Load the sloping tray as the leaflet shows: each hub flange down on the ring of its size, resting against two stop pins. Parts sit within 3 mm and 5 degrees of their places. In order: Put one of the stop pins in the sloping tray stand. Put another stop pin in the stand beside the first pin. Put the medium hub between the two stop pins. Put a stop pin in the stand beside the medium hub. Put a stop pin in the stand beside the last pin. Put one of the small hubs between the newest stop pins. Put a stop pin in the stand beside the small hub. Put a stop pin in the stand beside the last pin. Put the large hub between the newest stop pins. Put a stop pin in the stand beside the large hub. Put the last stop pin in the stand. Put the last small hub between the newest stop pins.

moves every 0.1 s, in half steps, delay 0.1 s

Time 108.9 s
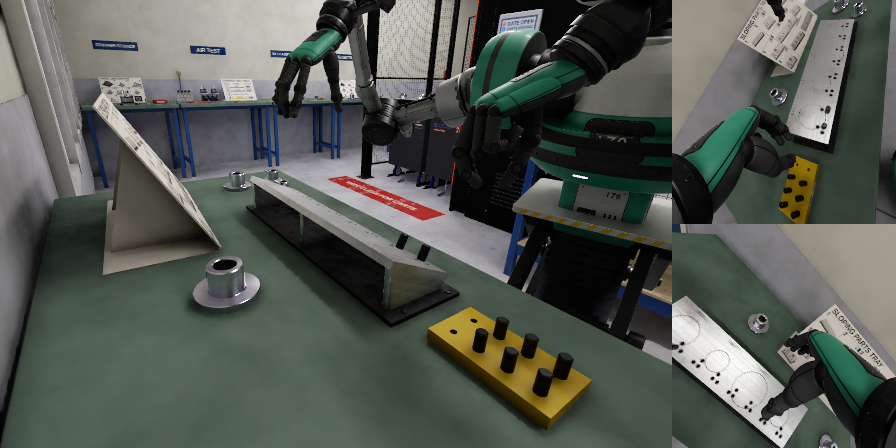C523 R489509423500600500431500428096t515488623i521606624m504606625r487607622l472604602e528524492 L547525359498600498598502480019t515470625i524436625m506436625r490459566l479461559e632510305

L510486483
L504494494
hold
hold
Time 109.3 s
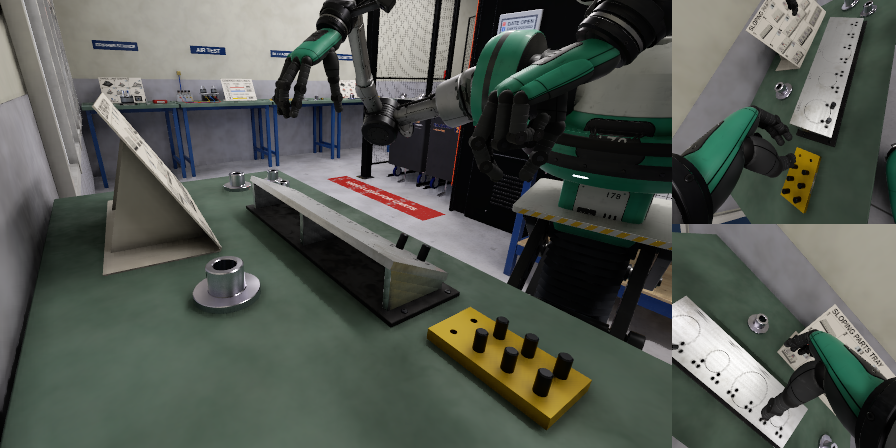C523 R489509423500600500431500428096t515488623i521606624m504606625r487607622l472604602e528524492 L549522355500600500599500484019t515470625i524436625m506436625r490459566l479461559e635508304

B500498499
B498493497
B496486494
B494479491
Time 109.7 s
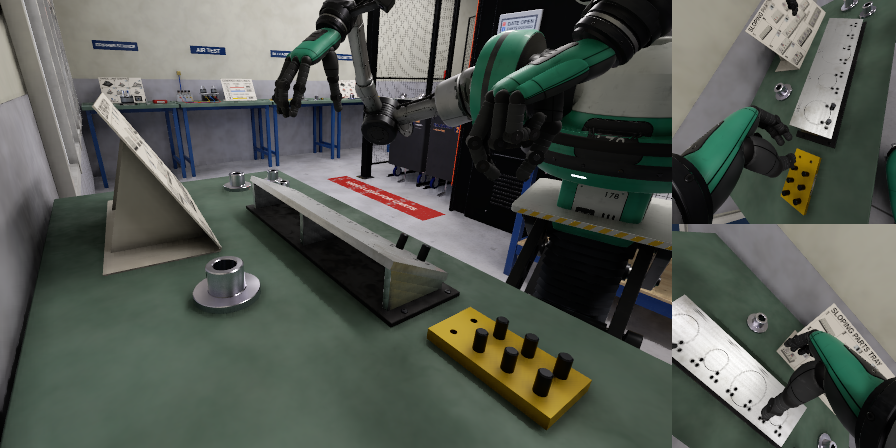C523 R488509426500600500430500428096t515488623i521606624m504606625r487607622l472604602e527524496 L547522357500600501598500483019t515470625i524436625m506436625r490459566l479461559e632508306

B493471488
B491465485
L497500503 B490460482
B488456480
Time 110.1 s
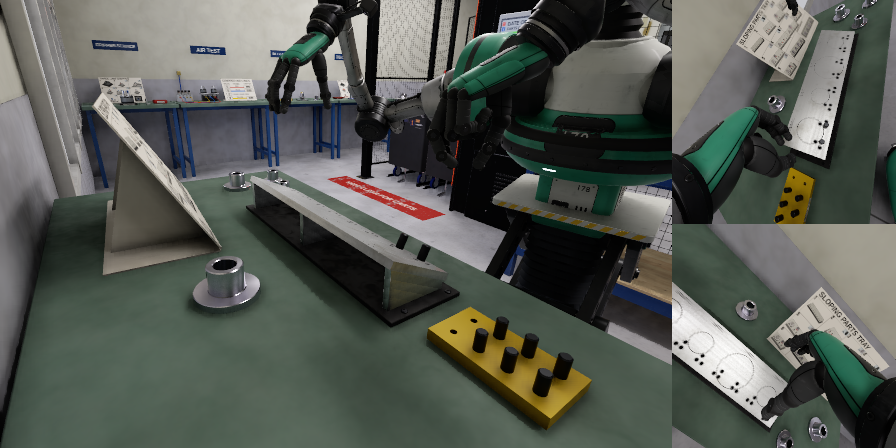C523 R481509444500600500427500431096t515488623i521606624m504606625r487607622l472604602e523524512 L537522373500600500598500479019t515470625i524436625m506436625r490459566l479461559e620508319

B487452479
B486449478
B487448477
B487449477
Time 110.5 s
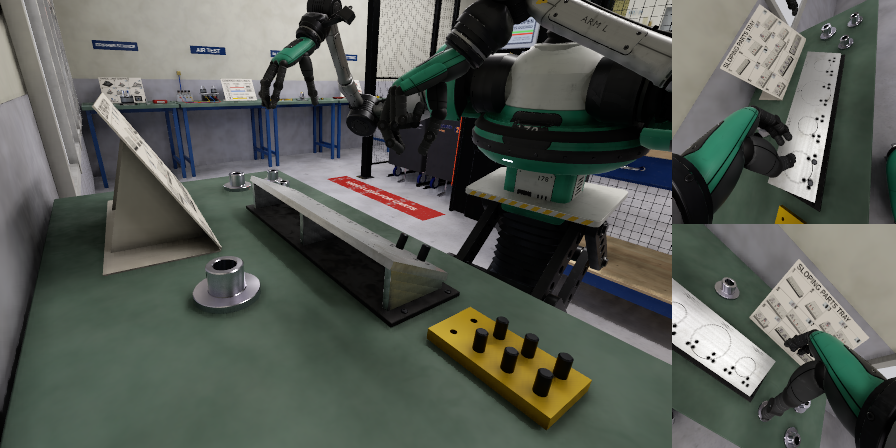C523 R472509472500600500423500436096t515488623i521606624m504606625r487607622l472604602e518524537 L523522398500600500596500473019t515470625i524436625m506436625r490459566l479461559e603508338

B487451478
L501500497500498500500 B487453480
L504498498 B488456481
B490461483
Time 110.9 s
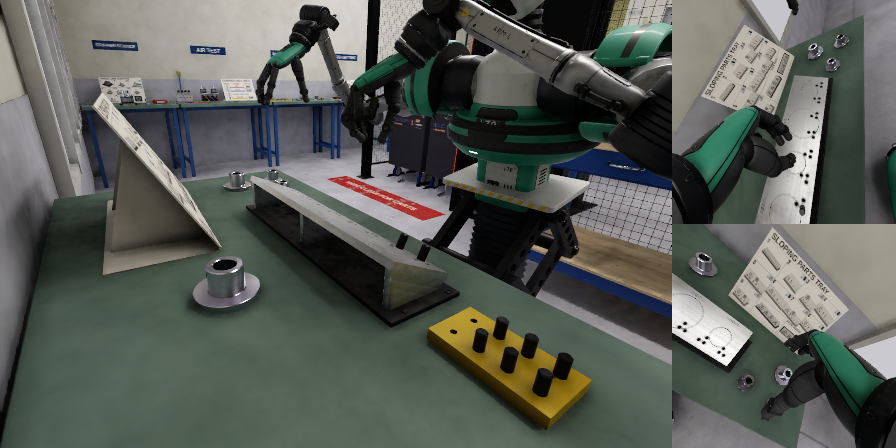C523 R465509499500600500419500441096t515488623i521606624m504606625r487607622l472604602e515524560 L512522422500600500595500468019t515470625i524436625m506436625r490459566l479461559e588508357

B492467486
B494474489
B495482492
B497489495
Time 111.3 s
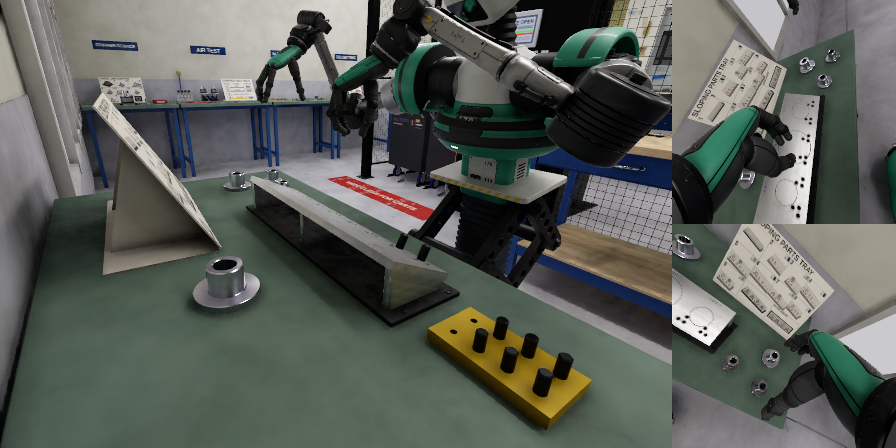C523 R461509515500600499417500443096t515488623i521606624m504606625r487607622l472604602e514524574 L506522436500600500593500464019t515470625i524436625m506436625r490459566l479461559e579508368

hold
hold
hold
hold
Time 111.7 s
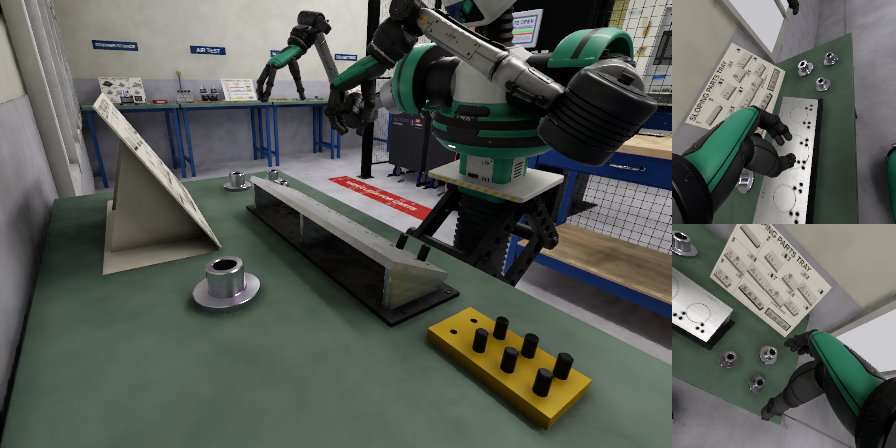C523 R461509516500600500417500444096t515488623i521606624m504606625r487607622l472604602e514524576 L506522437500600500593500464019t515470625i524436625m506436625r490459566l479461559e579508369

hold
hold
hold
Ri501500500m501500500r500484501l500495502
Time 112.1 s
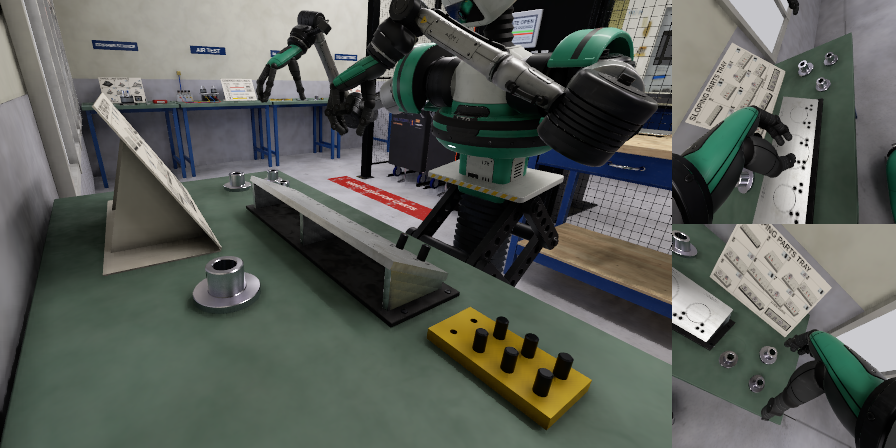C523 R461509516500600500417500444096t515488623i521606624m504606625r487607622l472604602e514524576 L506522437500600500593500464019t515470625i524436625m506436625r490459566l479461559e579508369

Ri502500500r500456492l502471507
Ri502500500m502500500r502438465l506442491
Rr503452448l507442463
Rr502479458l505467455
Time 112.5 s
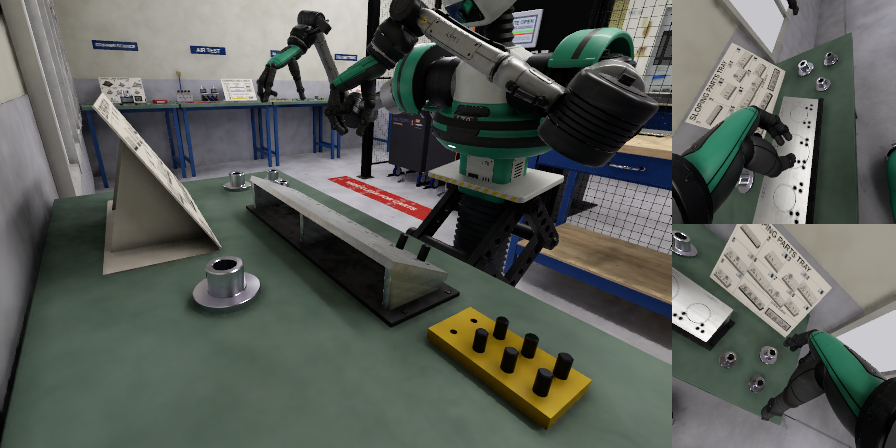C523 R461509516500600500417500444096t515488623i523606624m506606625r489543589l478546594e514524576 L506522437500600500593500464019t515470625i524436625m506436625r490459566l479461559e579508369

Rl501493467
Rr500500495l500500489
R500500500t500501500i501495501m500498500r500500496l500500495
R495518498t500507501i501490501m500493500
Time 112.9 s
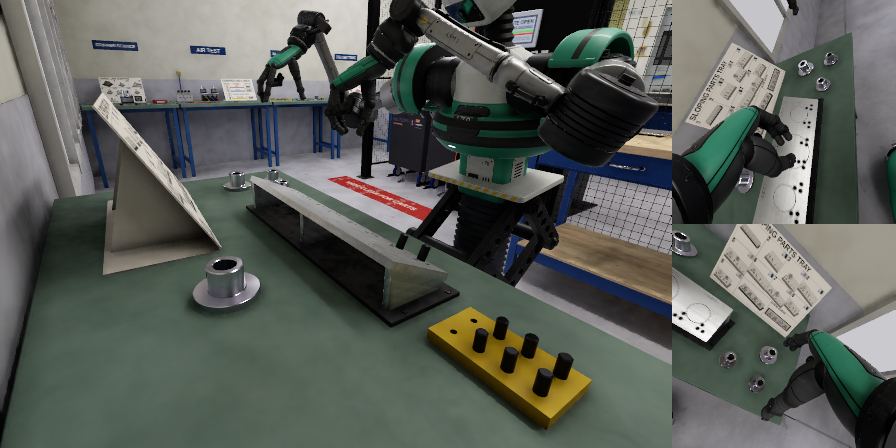C523 R461509516500600500417500444096t515488623i523605624m506606625r490540570l479538562e514524576 L506522437500600500593500464019t515470625i524436625m506436625r490459566l479461559e579508369

R485542496t500511501i500486501m500488500
R472570491t500514501i500488500m500488500
R462588488500498500500t500512500i500490500m500488500
R454594485t500506500i500496500m500490500
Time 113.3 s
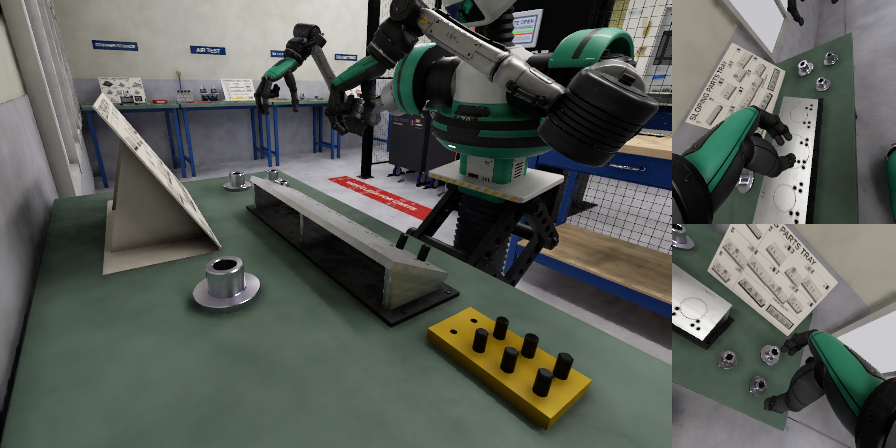C523 R456522514501600500418500443072t515503624i524588625m506592625r490540567l478539560e517531574 L506522437500600500593500464019t515470625i524436625m506436625r490459566l479461559e579508369

R448592481501498502500t500506500i500497500m500495500
R436582478i500499500m500499500
R425572474501498502500t500515500i500493500m500496500r500501498l501501498
R414556468t500501500i500499500m500499500r500501499l501500500
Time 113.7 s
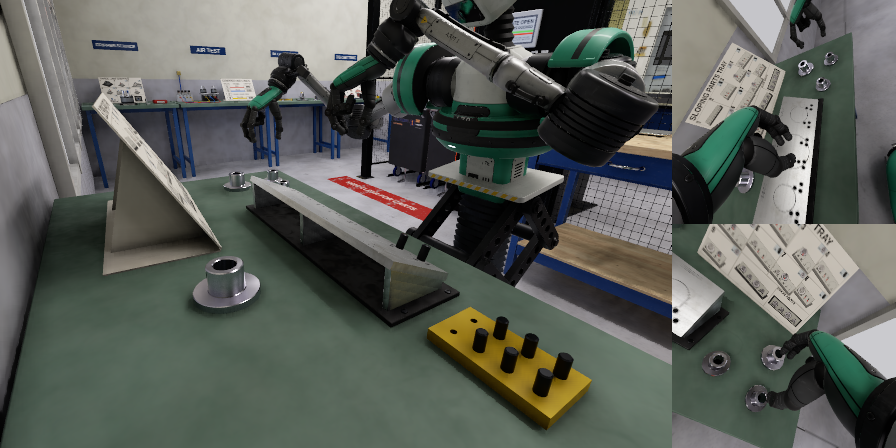C523 R443539510501600500419501442060t515510625i524584626m506586625r490540566l478539559e516532573 L506522437500600500593500464019t515470625i524436625m506436625r490459566l479461559e579508369

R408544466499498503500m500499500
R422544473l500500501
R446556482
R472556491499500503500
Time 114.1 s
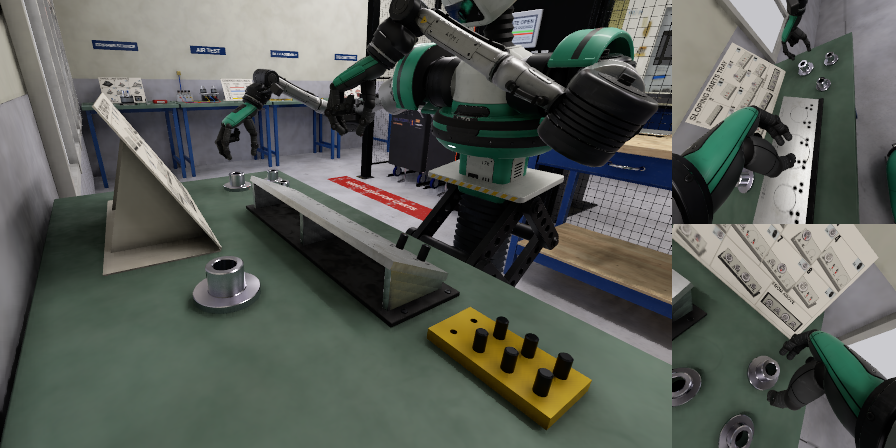C523 R428549504501600500419501441061t515509624i524585625m506585625r490541566l479539559e509528569 L505522437500600500593500464019t515470625i524436625m506436625r490459566l479461559e579508369

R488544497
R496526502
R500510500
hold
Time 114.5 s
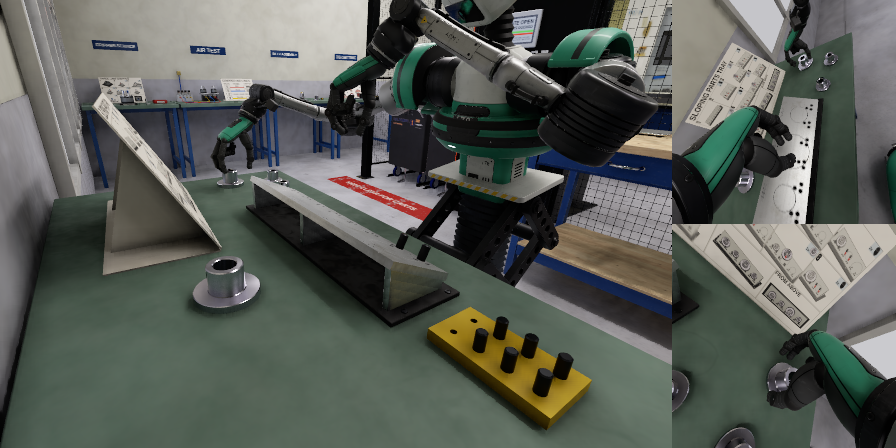C523 R426556504500600500419500441061t515509624i524585625m506585625r490541566l479539560e509531568 L506522437500600500593500464019t515470625i524436625m506436625r490459566l479461559e579508369

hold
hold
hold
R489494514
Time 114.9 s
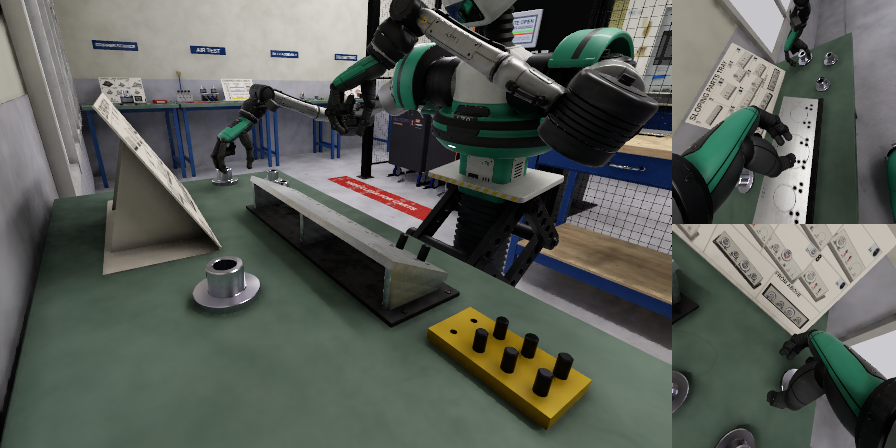C523 R426556504500600500419500441061t515509624i524585625m506585625r490541566l479539560e509531568 L506522437500600500593500464019t515470625i524436625m506436625r490459566l479461559e579508369

R476488526
R464482538
R460484542
R460492542
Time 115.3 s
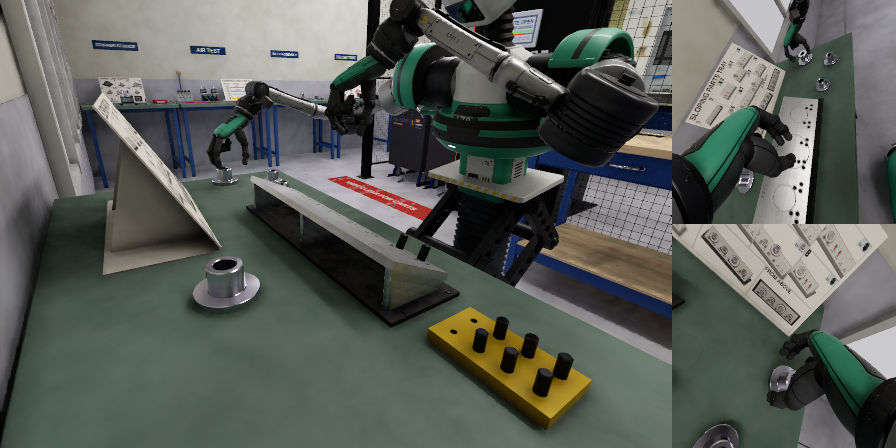C523 R419553511500600500419500441061t515509624i524585625m506585625r490541566l479539560e507529567 L506522437500600500593500464019t515470625i524436625m506436625r490459566l479461559e579508369

R467502534
R480512520
R491518509
R499514503
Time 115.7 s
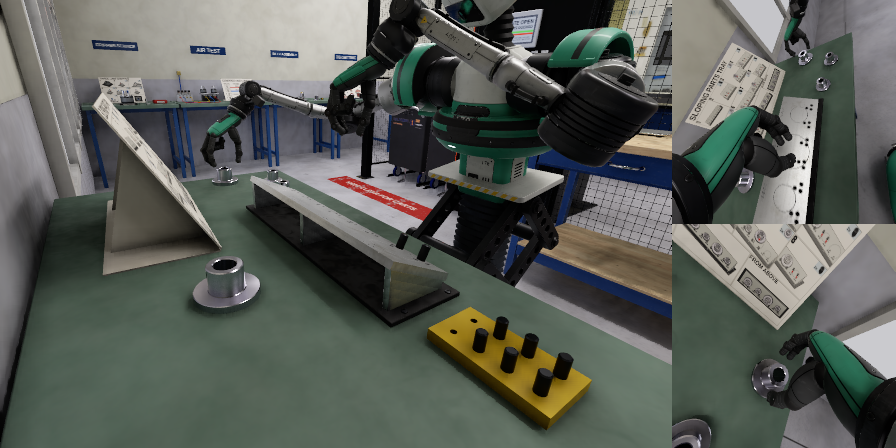C523 R414555515500600500419500441061t515509624i524585625m506585625r490541566l479539560e506529566 L506522437500600500593500464019t515470625i524436625m506436625r490459566l479461559e579508369

R501506502
hold
hold
R492508501t500505500i500495500m500495500
R486516504
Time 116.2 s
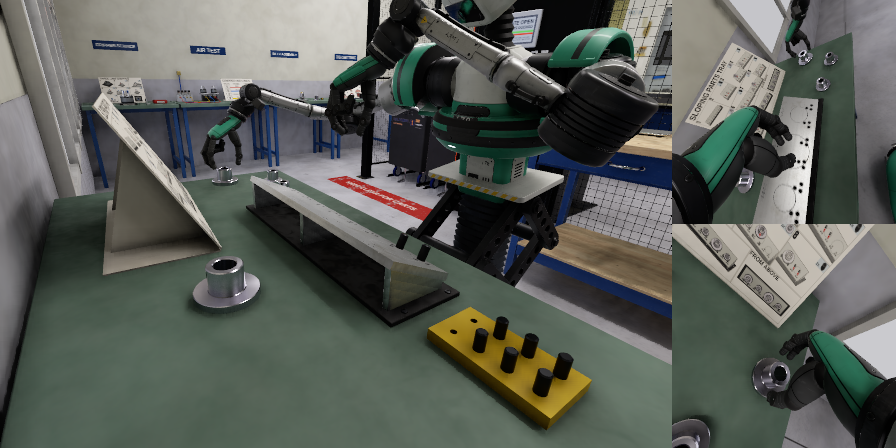C523 R414556516500600500419500441059t515509624i524584626m506584625r490541566l479539560e506529566 L506522437500600500593500464019t515470625i524436625m506436625r490459566l479461559e579508369

R488526503t500505500i500495500m500495500
R495530502t500504500i500495500m500495500
R501528502t500504500i500495500m500495500
R503520501t500504500i500495500m500495500
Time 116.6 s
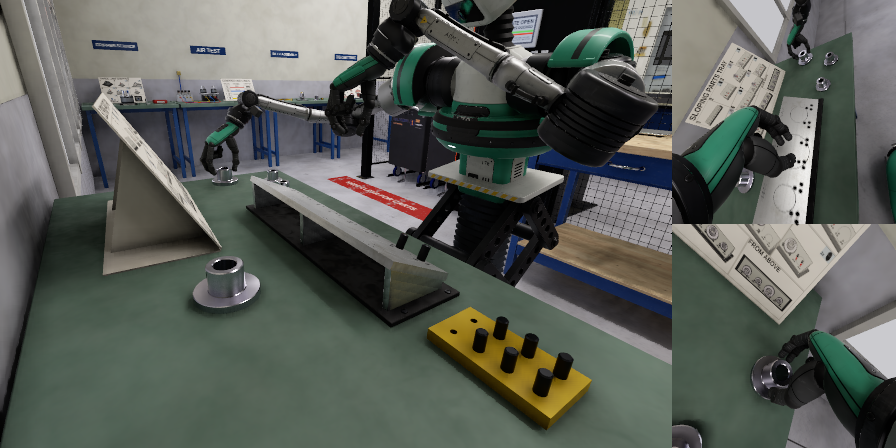C523 R412561516500600500419500441048t515515624i524578626m506578625r490541566l479539560e506530564 L506522437500600500593500464019t515470625i524436625m506436625r490459566l479461559e579508369

R500510500t500504500i500494500m500495500
R500504500t500504500i500495500m500495500
Rt499500500i500494500m500495500
Rt500501500i500498500m500499500
Rt501512498i499494498m500495498r500500499l500500499
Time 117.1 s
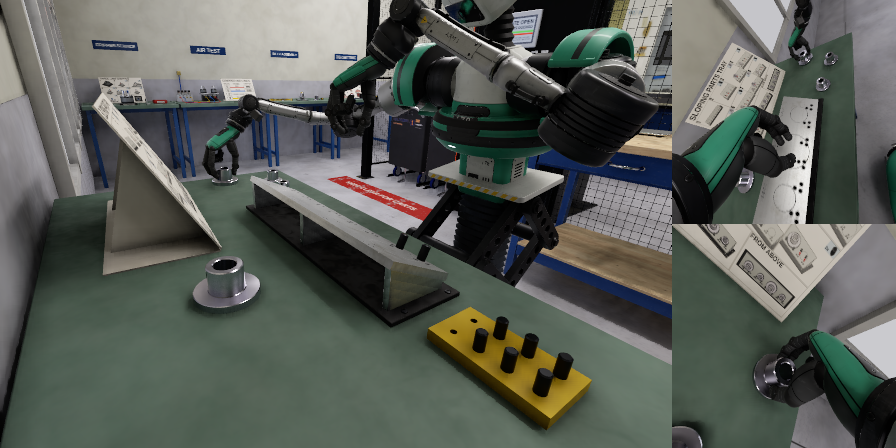C523 R412563516500600500419500441040t515517625i524572626m506572626r490541566l479539560e507531564 L506522437500600500593500464019t515470625i524436625m506436625r490459566l479461559e579508369

Rt502524495i499490497m500491496r500500497l500500497
Rt502530492i498486496m500487495l501500497
Rr500500497
Ri498484496m500486496r500500497l501501498
Rt503528492l501501498
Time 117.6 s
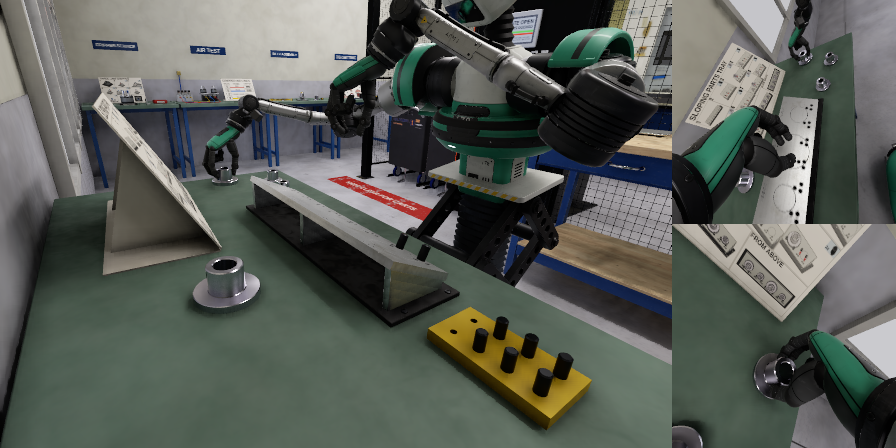C523 R412563516500600500419500441036t515520624i524571625m506572625r490540562l479539556e507531564 L506522437500600500593500464019t515470625i524436625m506436625r490459566l479461559e579508369

R502488499r500500497l500500498 L506502489
R507468495l500500498 L516510467
R521450484501498502500r500501497l500500498 L528518440
R546442465499496503500 L542522416
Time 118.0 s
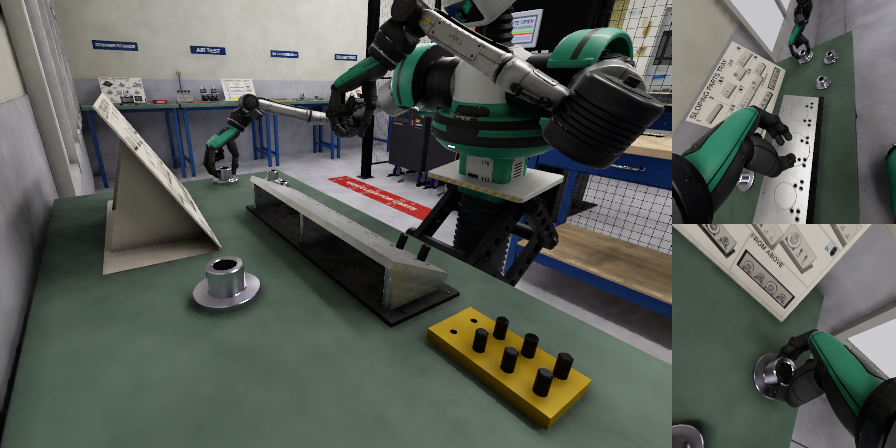C523 R413560516500600500419500441036t515520624i524571625m506571625r490540559l479540554e507530566 L507523433500600500593500464019t515470625i524436625m506436625r490459566l479461559e585510366

R570444451500492504500r500501498l500501498 L549526404500502500500
R582450442498488505500 L549528399
R585458440499486507500t503529492r500501498 L546530401500502500500
R586464438499484507500 L546530401
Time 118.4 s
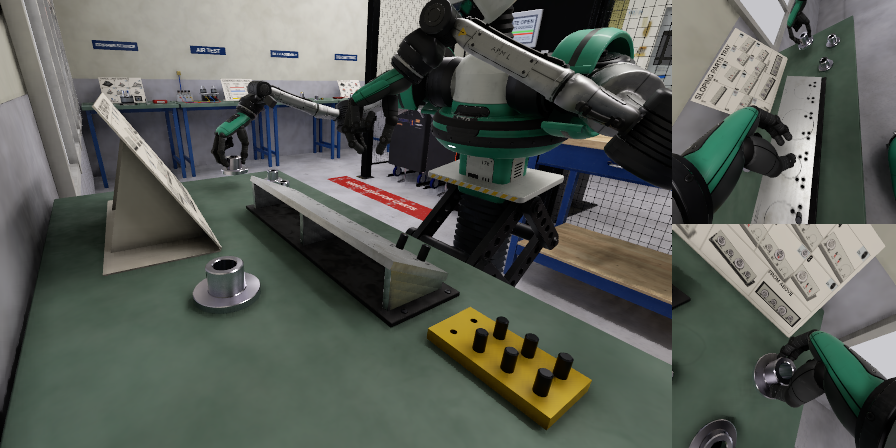C523 R427551505497600499423497436036t515520624i524571625m506571625r490541557l478541552e512529571 L516529413500600500593500463019t515470625i524436625m506436625r490459566l479461559e605514359

R587466435499482507500 L546530401499502498500
R586470433497482508500 L548528400e596488495
R586472431497482508500e506502504 L548528400500502500500e590482502
R583474426497482508500 L546530401e581480506
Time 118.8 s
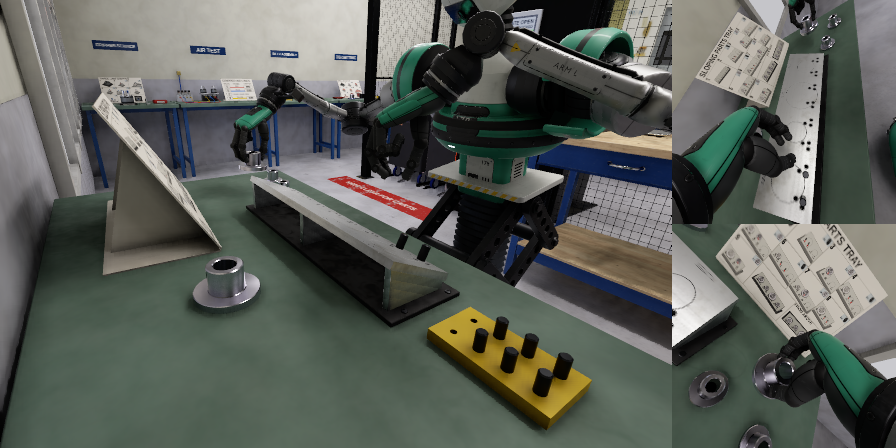C523 R445546492490600498432492427036t516520624i524571625m506571625r490542556l478541551e515531573 L526535392500600500593500462019t515470625i524436625m506436625r490459566l479461559e626513358

R582474422499482507500 L546530401
R579478421499482507500 L546530401499502498500
R575480418498482510500 L546530401
R575482417497482508500 L546530401
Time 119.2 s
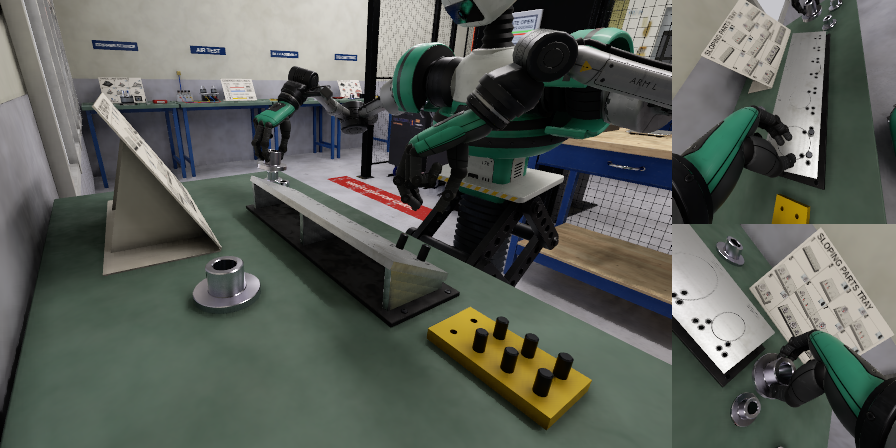C523 R459542478486599496441489420036t516520624i524571625m506571625r490542556l478541551e512530571 L534540374500600500592500461019t515470625i524436625m506436625r490459566l479461559e637510360

R573484413497480508500 L547532403500502500500
R570486412497480508500 L547534403
R570488410497482508500 L543538409
R570488410497482508500 L537540420
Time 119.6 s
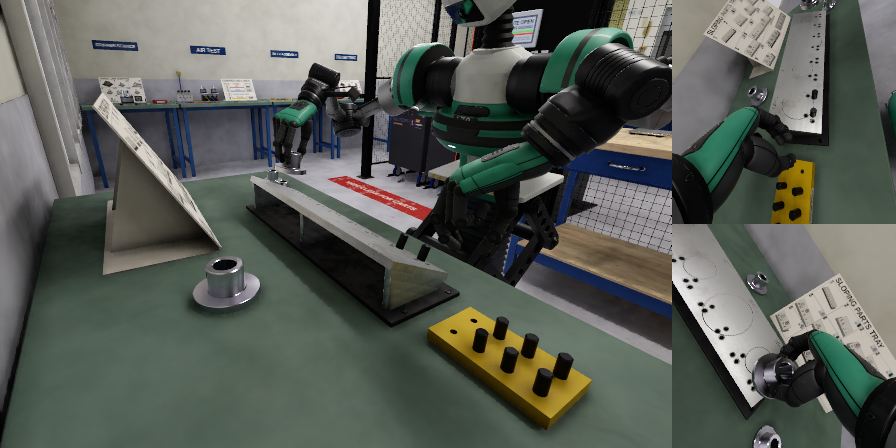C523 R474540461480598493453484413036t516520624i524571625m506571625r490542556l478541551e505532562 L543547354500600500592500460019t515470625i524436625m506436625r490459566l479461559e644507362

R570488410498482510500 L529538441
R568490411498482510500 L518536466
R568490411497482508500 L509526485
R569490413499482507500 L503512497
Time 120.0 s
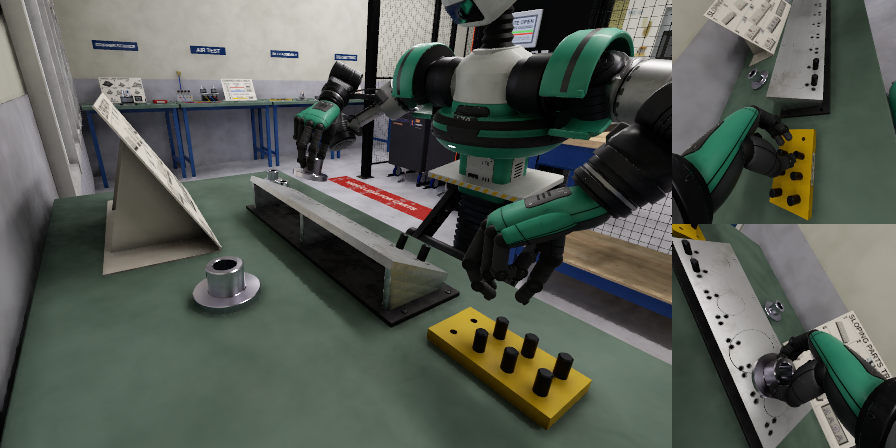C523 R487539442475596489465481408036t516519624i524571625m506571625r490542556l478541551e499540543 L549555341500600500592500460019t515470625i524436625m506436625r490459566l479461559e646507362

R569488413498482510500
R569488413498480510500
R568490411497480508500
R568490411497482508500
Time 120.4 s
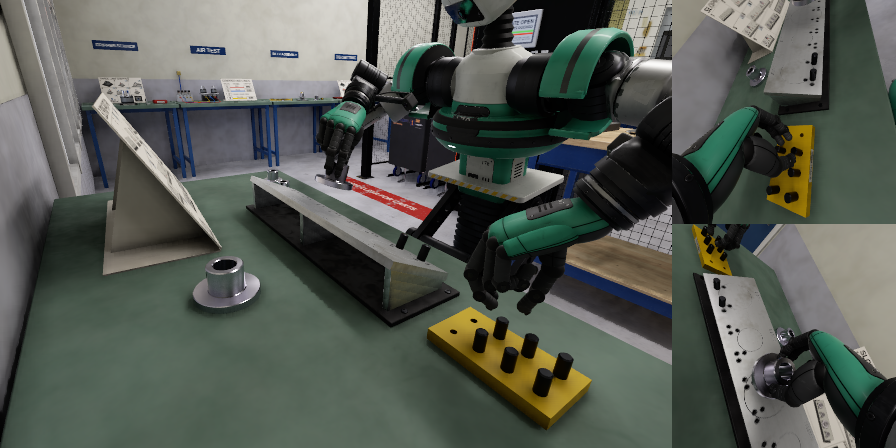C523 R502537421470594485480478404036t516519624i524571625m506571625r490542556l478541551e498543517 L549557341500600500592500460019t515470625i524436625m506436625r490459566l479461559e646508362

R569490413497482508500
R569490413498482510500
R566492412497482508500
R566494412497484508500
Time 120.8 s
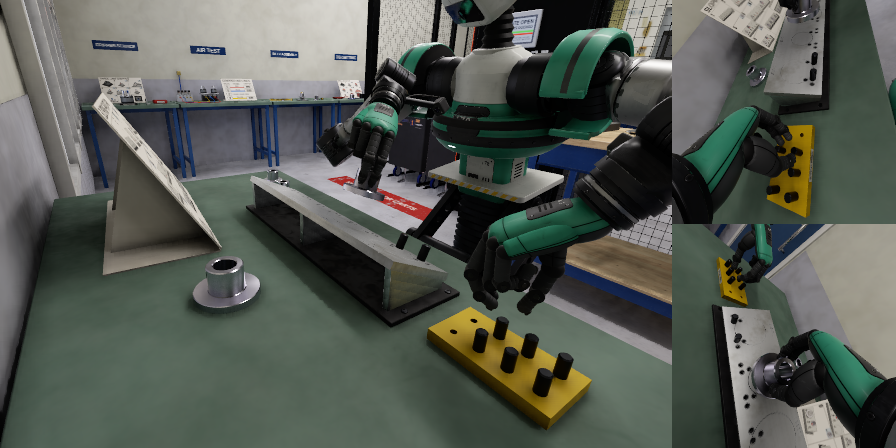C523 R516537403466592480494477403036t517519625i524571625m506571625r490542556l478541551e501541499 L549557341500600500592500460019t515470625i524436625m506436625r490459566l479461559e646508362

R559500417498488505500t500529491r499501500l500501500
R552504425497492503500
R535510441
R518516461498498501500
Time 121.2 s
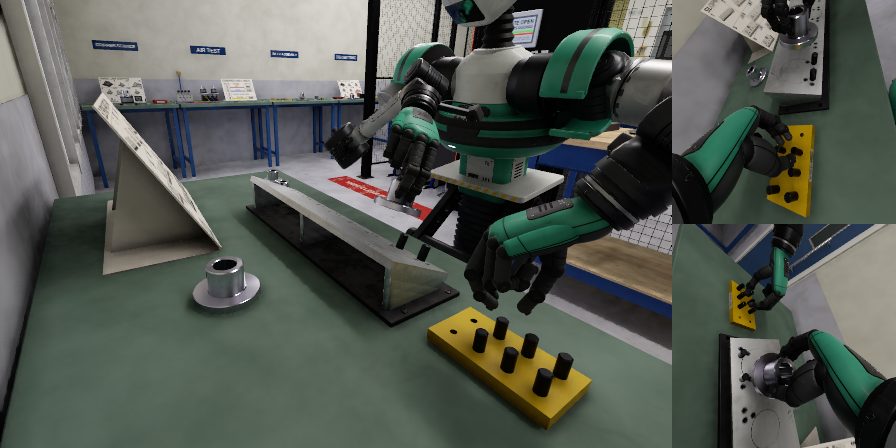C523 R526537387465591478502477403036t516519624i524571625m506571626r490543556l478542551e506539487 L549557341500600500592500460019t515470625i524436625m506436625r490459566l479461559e646508362

R502514479
R499508494
hold
hold
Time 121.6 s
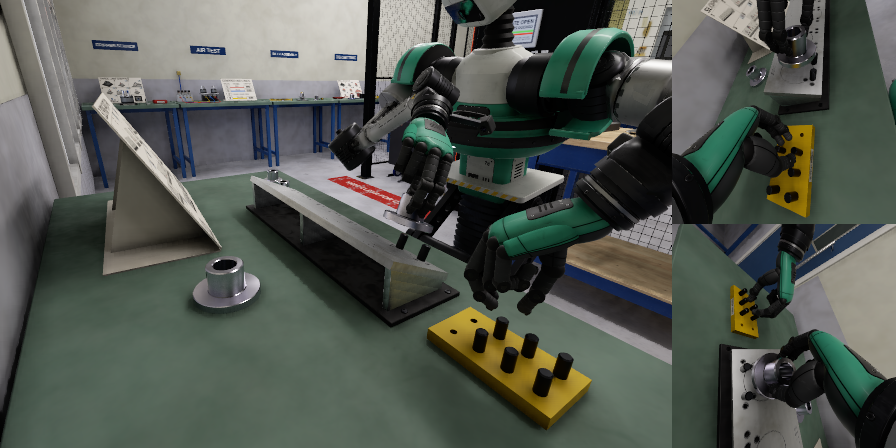C523 R528541381465591477503476403036t516520624i524571625m506571626r490543556l478542551e508539484 L549557341500600500592500460019t515470625i524436625m506436625r490459566l479461559e646508362

hold
hold
hold
R499492503 L501498502
hold
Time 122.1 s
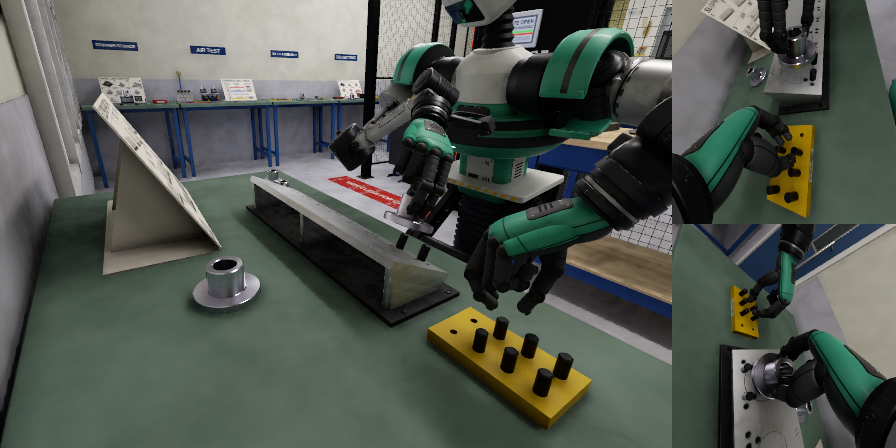C523 R528540381465591477503476403036t516520624i524571625m506571626r490543556l478542551e508539484 L549557341500600500592500460019t515470625i524436625m506436625r490459566l479461559e646508362

hold
hold
R489512496
R478530490
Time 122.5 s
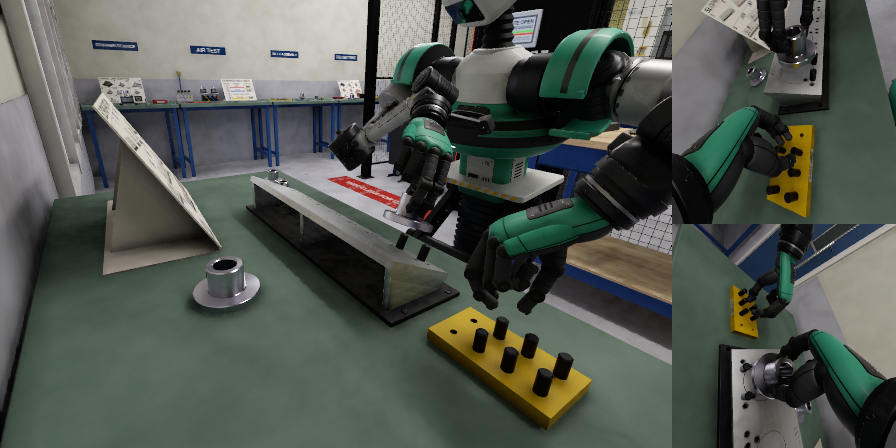C523 R528540381465591477503476403036t516520624i524571625m506571626r490543556l478542551e508539484 L549557341500600500592500460019t515470625i524436625m506436625r490459566l479461559e646508362

R475538489
R483530492
R494522496
R502514499
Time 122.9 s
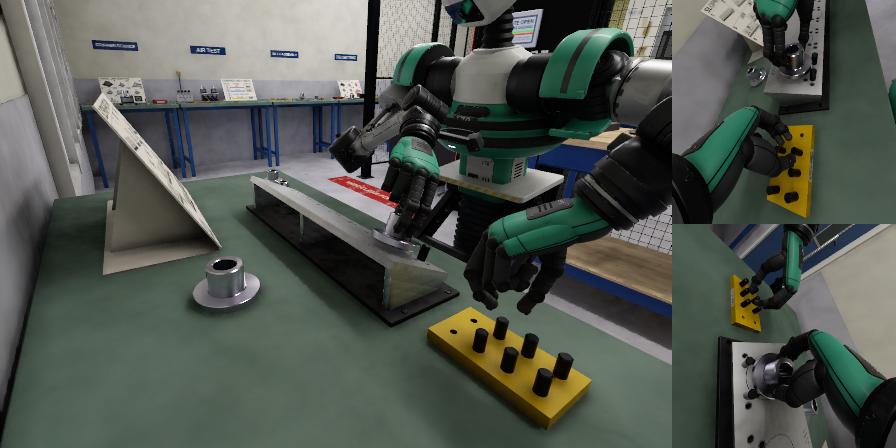C523 R523549379465591477502476403036t516520624i524571625m506571626r490543556l478542551e508542486 L549557341500600500592500460019t515470625i524436625m506436625r490459566l479461559e646508362

R505508502 L501498502
R506504504
R506500504
R504498505
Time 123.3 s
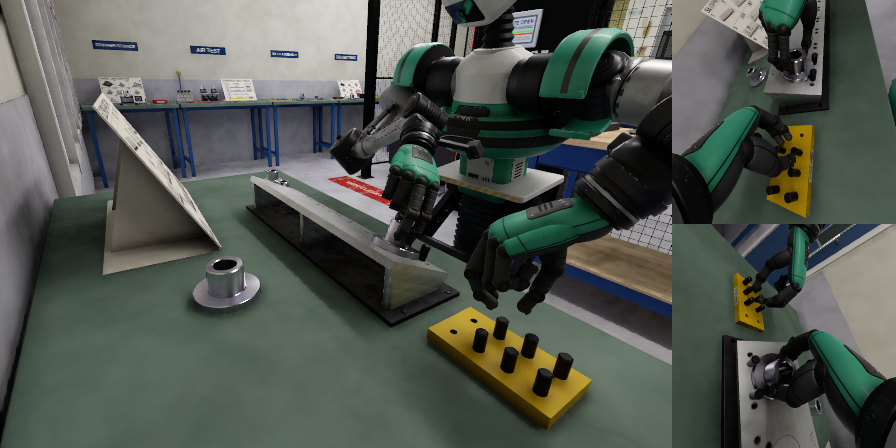C523 R524550379465591476502476403036t515520624i524571625m506571626r490543556l478542551e509543487 L549557341500600500592500460019t515470625i524436625m506436625r490459566l479461559e646508362

hold
hold
R503498503t503528492m500485494 L501520502
L501540502
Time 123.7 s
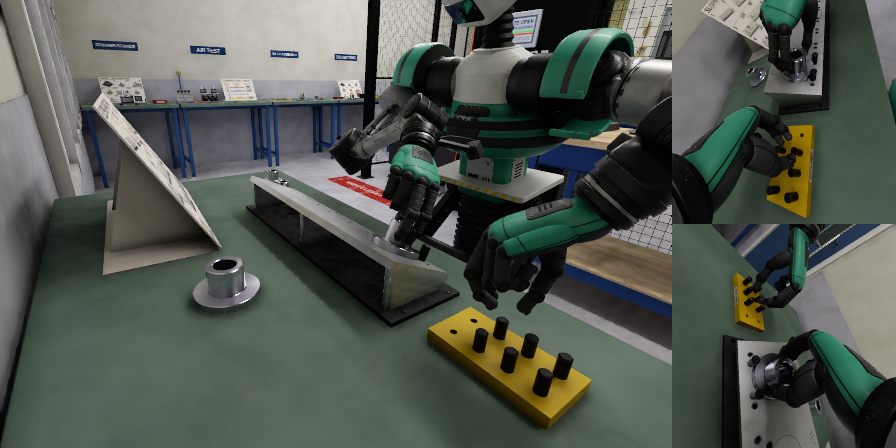C523 R524550379465590476503476403036t515520624i524571625m506571626r490543556l478542551e509543487 L549558341500600500592500460019t515470625i524436625m506436625r490459566l479461559e646508362

L501546502500502500500
L500532500
L501516502
L501504502
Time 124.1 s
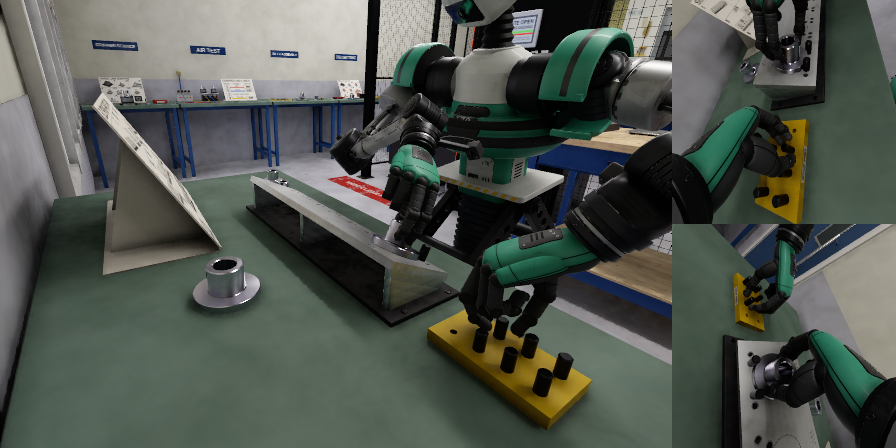C523 R524550379465590476502476403036t515520624i524571625m507571625r490543556l478542551e509543487 L549566341500600500591500459019t515470625i524436625m506436625r490459566l479461559e645510362

hold
hold
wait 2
R503500503t501515497i499492498m500493497 Lt500494499i500504500m500504500
R503498503t501500500i500499500m500499500 L503498501
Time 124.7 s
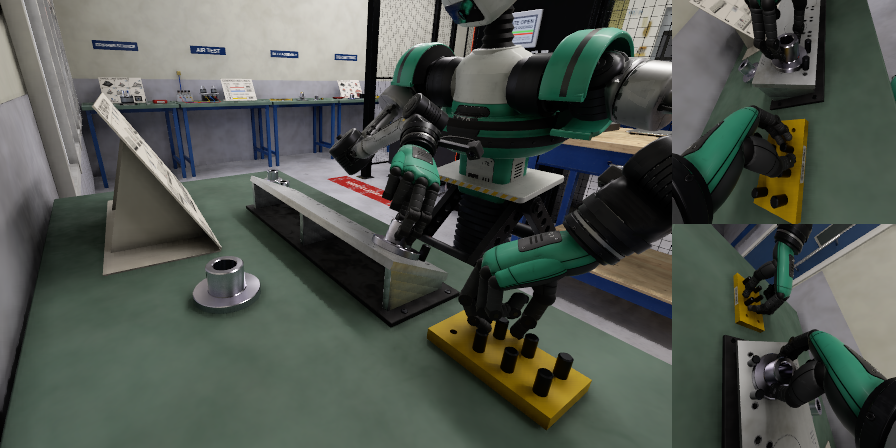C523 R524550379465590476503476403036t515520624i524571625m507571625r490543556l478542551e509543487 L549566341500600500591500459019t515470625i524436625m506436625r490459566l479461559e645510362

R504496505t500499500i500501500m500501500 Lt500495500i500504500m500504500
Rt500498500i500501500m500501500 Lt500497500i500504500m500504500
R504496505t500498500i500502500m500501500 L500498500t500497500i500504500m500504500
R503494503t500497500i500502500m500501500 Lt500501500i500505500m500499500
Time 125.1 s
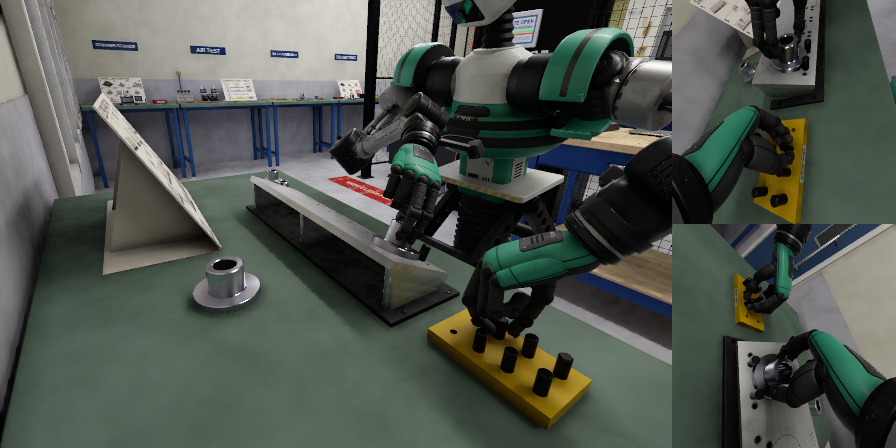C523 R524550379465590476503476403041t516518624i525573626m507574626r490543556l478542551e509543487 L549566341500600500591500459010t515465624i524441625m506440625r490459566l479461559e645510362

R510476507t500493500i499508500m500507500r500499502l501498502 Li500505500m500499500
R514456516t500493500i499509500m500511499r500498506l500499503 Li500505500
R507444536501498497500m500508499r500499505l501498505 Lt500497499i499501499m500502499
R495446557t500498500l500500504 L501494502t500494499i499501499m500503499r500500498l500500499
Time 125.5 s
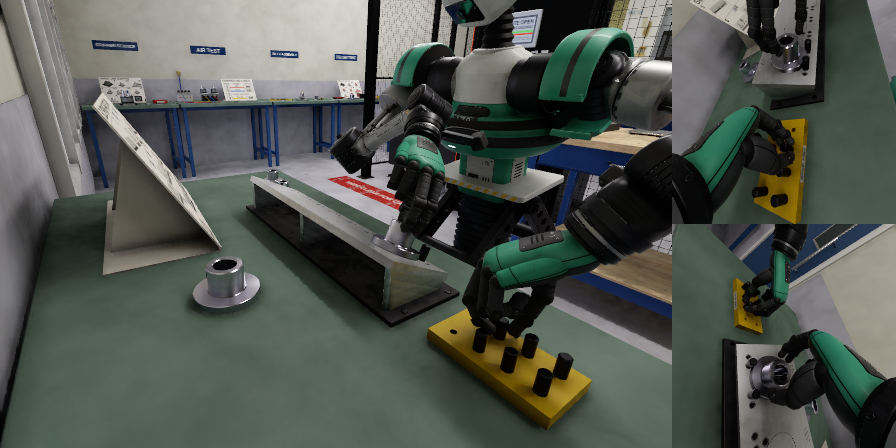C523 R526545381465591476503476403053t515512624i524580626m507581626r490542559l478541553e508542486 L549566341500600500591500459008t515466624i524446626m506440625r490459566l479461559e645510362

R474460579505498496500m500499500r500500502l500500502 L501474502r500500497l500500498
R457478591508496492500r500500502l500500502e461500570 L498448505l500500497
R444492597509494490500 L492426521497500503500i499502499m500503499r500500497
R440502597509494490500r500500502 L486418541494502507500m500504499r500500497l500499498
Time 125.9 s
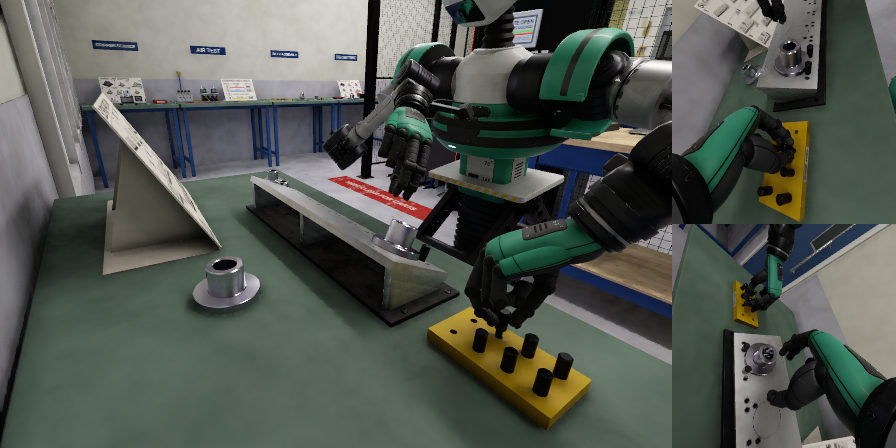C523 R521537398469593478504478402058t515510624i524583626m507583625r490541563l478540557e501541500 L549559341500600500591500459006t515464624i524446625m506440625r490460563l479461557e646508362

R440508597509496491500l501500501 L477426567491506510500l500499498
R439510595509496491500 L472438585490508511500t500495499r500499498
R437512594509494490500r500499501 L468452595490508513500
R437514594509494490500l500499501 L467458598490508513500
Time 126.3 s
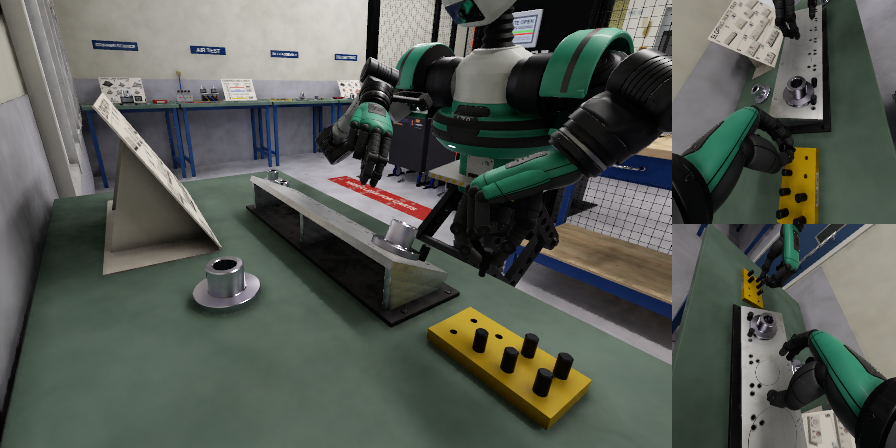C523 R509538418476595482507483402058t515510624i524583626m507583625r490541565l479540558e497542521 L544544355492599493589504455006t515465625i523446625m506441626r490459560l478460555e649504363

R437516596509494491500r500499501 L464466601490508513500
R437514594509494491500 L462470602489510514500r500500499
R437514594509494490500 L462474602489510514500e475510489
R437514594509496490500 L462478602489508516500i500502500e462516488
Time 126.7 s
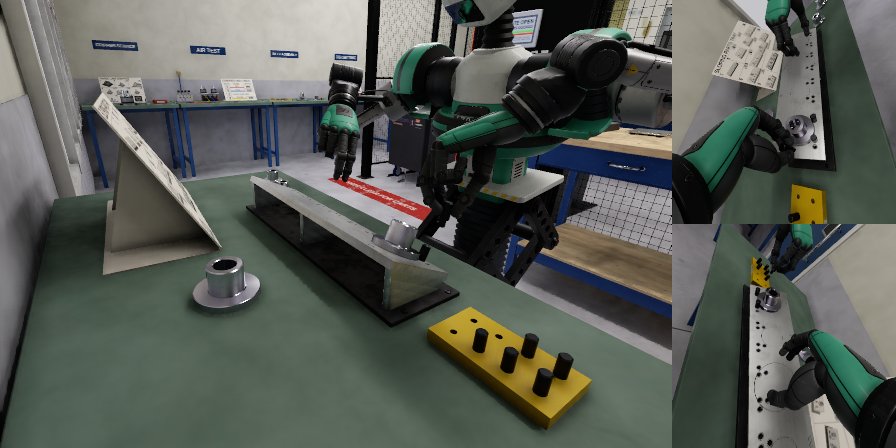C523 R497541437482597486511488401058t515510624i524583626m507583625r490540566l478539559e498538543 L536538376482597486586508449006t515464625i523446625m506441626r490459560l478460554e645506362

R438514593509496490500 L458486602489508516500e448530486
R438514593509494491500 L452500600490508513500e430542485
R438514593509494491500 L448518586490508513500
R438514593509496491500 L447538567490508513500
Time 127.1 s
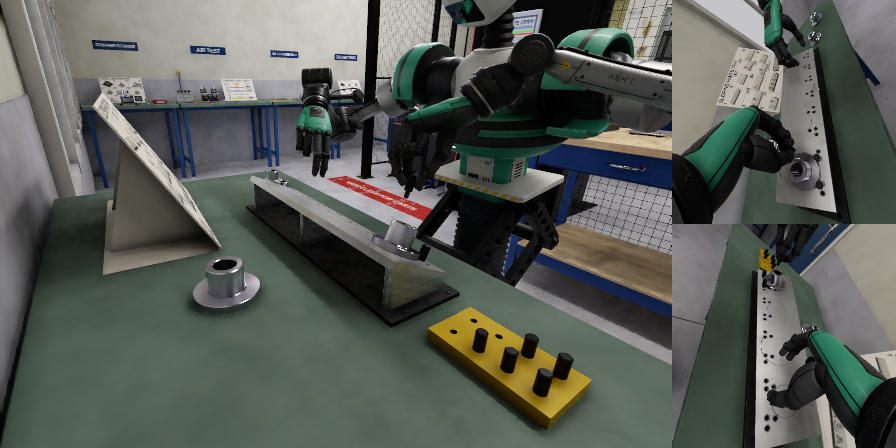C523 R485544456489599491514493401058t515510624i524583626m507583625r490540566l478539559e503531560 L526536396472594480582512444006t515464625i524446625m506441626r490459559l478460554e632513359

R440514592507496490500 L452556541491508510500
R440516592507494490500 L462564517494504507500t500493498m500504498l500500499
R442518591509494491500 L473558499497502503500t500492497i499503499m499506498r500499499
R443522589509496491500 L483542492l500499498
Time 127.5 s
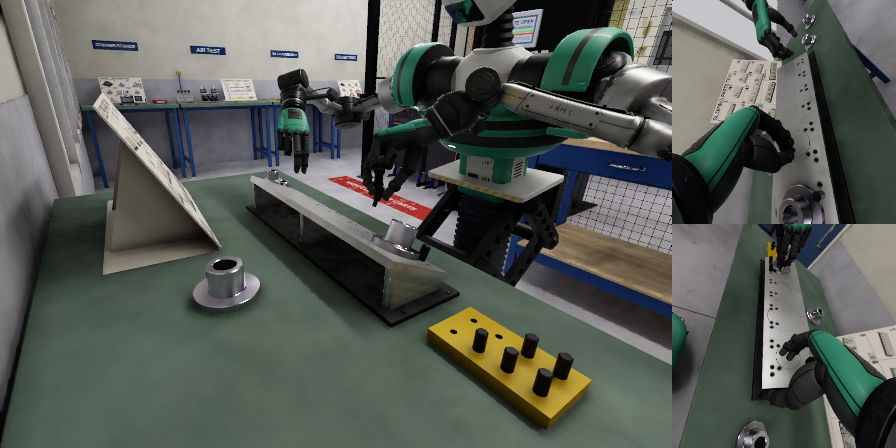C523 R474547473495600495517496401058t515510624i524583626m507583625r490540566l478539559e507525569 L518545404466591477579514440006t515464625i524446625m507441626r490459559l478460554e625520360

R449524582507496495500 L492522492r499499498
R458528569505498496500 Lt500495498i500502499m500504498r499500499l501500500
R473530547 L500500500t500495499r500500501
R487530525
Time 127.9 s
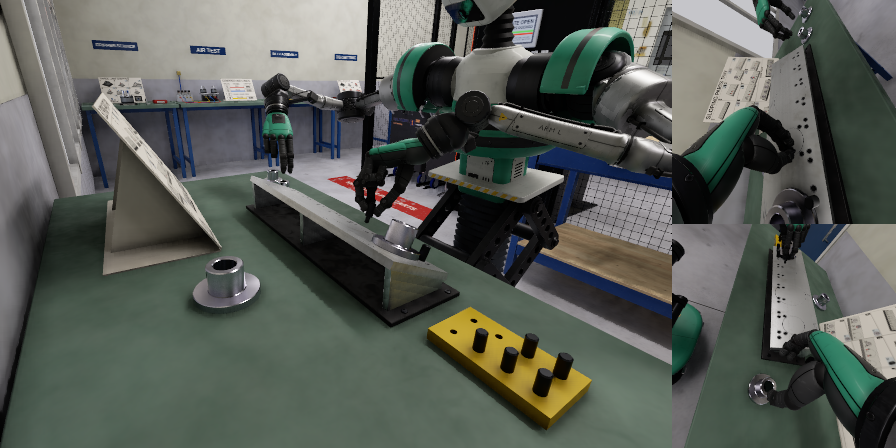C523 R463553491500600499519499402058t515510624i524583626m507583625r490540566l478539559e511521574 L515551403465591477578515440005t515464624i524447625m506441626r490458558l478459553e624523361

R495520509 Lt500494499i500501500l500500501
hold
R500500500
hold
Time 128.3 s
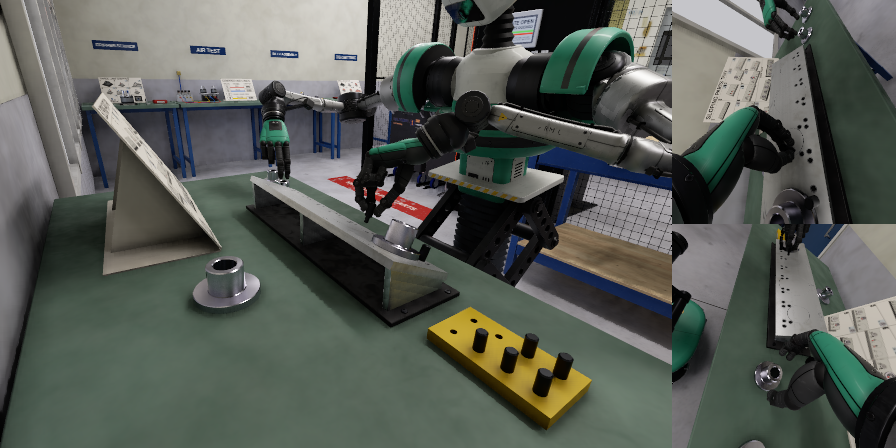C523 R462556493500600500519500402058t515510624i524583626m507583625r490540566l478539559e511522574 L515551403465591477579515440005t515464625i524446625m506441626r490458559l478459554e624523361

hold
L500500500
L502504499
L504508498
L504508498
